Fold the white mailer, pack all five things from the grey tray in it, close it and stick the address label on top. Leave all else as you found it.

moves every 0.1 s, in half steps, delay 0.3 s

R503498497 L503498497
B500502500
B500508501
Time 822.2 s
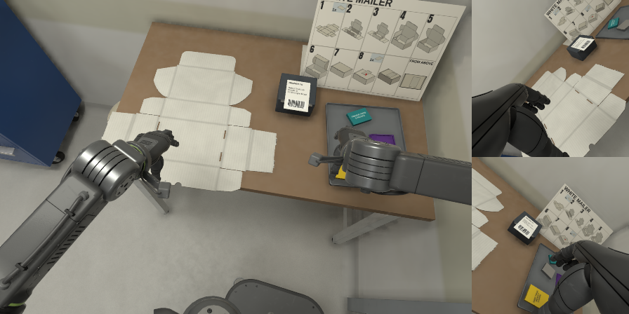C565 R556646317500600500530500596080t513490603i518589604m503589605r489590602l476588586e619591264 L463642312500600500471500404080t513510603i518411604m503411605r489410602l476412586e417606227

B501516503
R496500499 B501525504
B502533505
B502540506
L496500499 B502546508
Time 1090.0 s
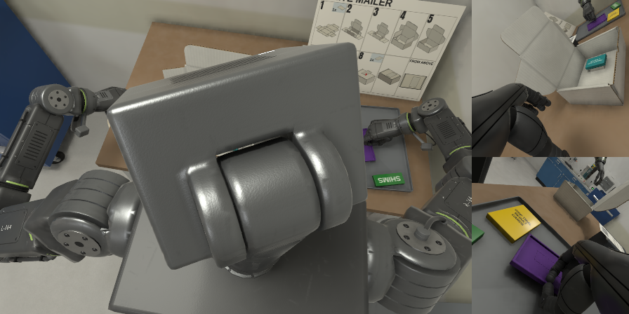C565 R608707356494600500400494508000t514530590i516542591m505538553r492535547l482535543e615633294 L427674362514598511420518443080t513507604i517414605m504413605r489414603l477414587e386642274

R497428495
R500416494e527458478
R502404494e528444479
R501386496e528432482
R498382496e526430482
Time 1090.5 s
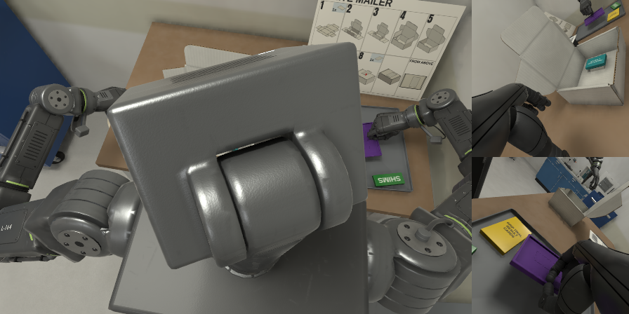C565 R608695356494600501400494508000t514530590i516542591m505538553r491535547l482535543e621626289 L427674362514598511420518443080t513507604i517414605m504413605r489414603l477414587e386642274

R497410497
R498450499
hold
hold
hold
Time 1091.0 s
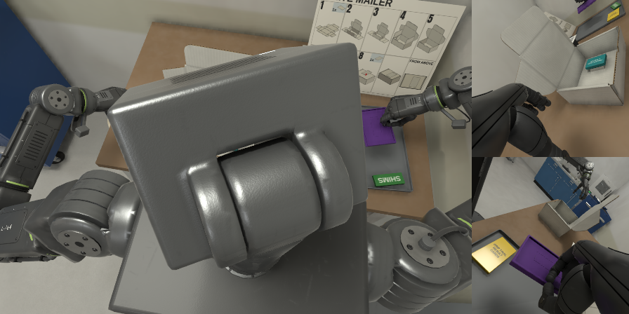C565 R608675356494600501400494507000t514530590i516542591m505538553r491535547l482535543e626615286 L427674362514598511420518443080t513507604i517414605m504413605r489414603l477414587e386642274

hold
R455496485500504500500
R412494474500506500500
R377492465500508500500
R365492463499510502500
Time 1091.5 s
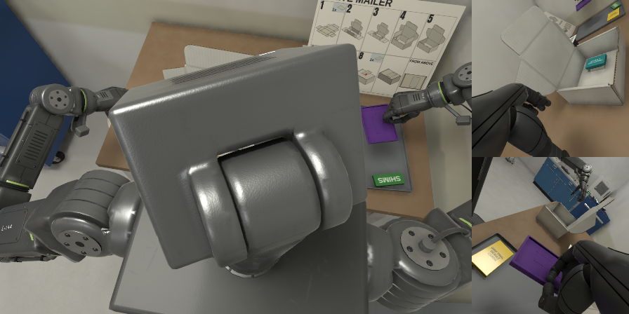C565 R608674356493600500401493508000t514530590i516542591m505538553r491535547l482535543e626615285 L427674362514598511420518443080t513507604i517414605m504413605r489414603l477414587e386642274

R360492464499510502500
R356494466500510503500t502506498i502493495r500501500e502494494
R357492470500510503500
R360492472500510503500
R361494478500510503500
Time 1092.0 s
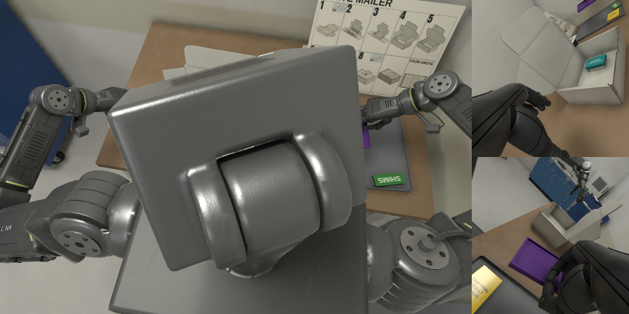C565 R584673349495600500401495514000t514530590i516542591m505538553r491535547l482535543e628614280 L427674362514598511420518443080t513507604i517414605m504413605r489414603l477414587e386642274

R360496485500508503500
R359496495500508503500
R360496506502508501500e461510582
R360496519502510501500
R360500530502510501500
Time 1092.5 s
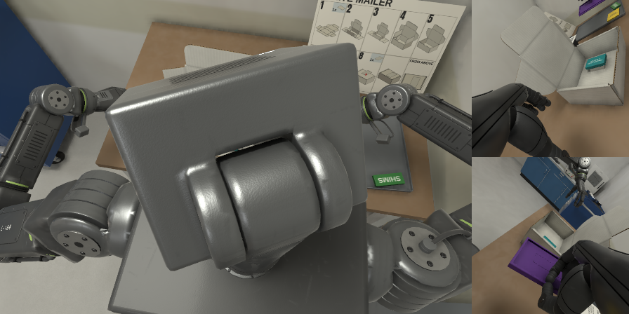C565 R555672345494600500402494521000t515530591i516542591m505538553r491536547l482535543e625615287 L427674362514598511420518443080t513507604i517414605m504413605r489414603l477414587e386642274

R362502537502510501500
R367502541502510501500
R368500543503510503500e408514592
R368500543503510503500e399512587
R367500541503508503500e391512581
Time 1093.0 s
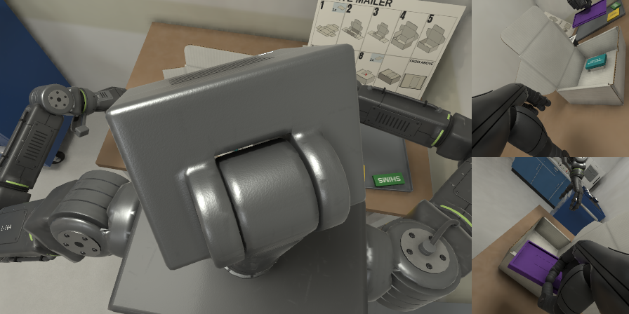C565 R526672350494600500404494527000t515530591i516542591m505538553r491536547l482535543e611618307 L427674362514598510420518443080t513507604i517414605m504413605r489414603l477414587e386642274

R365504537502506501500e385516573
R368512534e380518563
R376524531
R405550521
R440568512
